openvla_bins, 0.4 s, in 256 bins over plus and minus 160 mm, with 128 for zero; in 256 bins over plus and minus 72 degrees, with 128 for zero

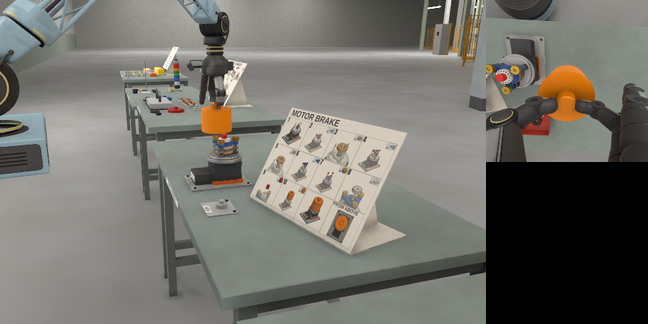R -97 -207 1548, 0 96 29, -29 -27 92, 26, tips 0 -27 157, 30 108 171, 0 23 159, -30 108 170. Base. Camera 472, 0 -96 -28

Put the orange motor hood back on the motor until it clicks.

145 116 44 128 128 128 20 128 128 128 128 128 128 128 128 128 128 128 128 128 128 128
